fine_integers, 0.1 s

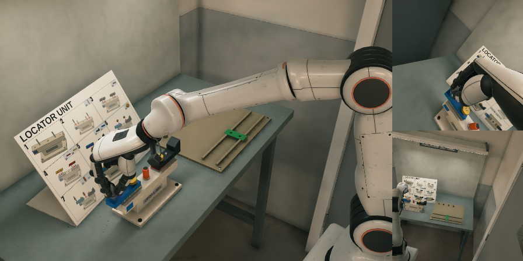R 632 293 139, 10 6 -99, 84 53 11, 1, tips 21 54 176, 34 75 179, 9 76 177, -14 61 79, -31 59 72. Camera -33 748 882, 52 -62 -58, -76 -65 0
63210,29276,13941,14887,26997,1527,74,2087,5381,17619,3439,7545,17876,856,7626,17691,-1427,6106,7945,-3105,5914,7195

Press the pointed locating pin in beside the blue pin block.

63132,29252,13441,14884,26994,1516,0,2359,6821,17143,3172,6669,17542,829,7103,17461,-1446,6141,7895,-3035,5883,7250
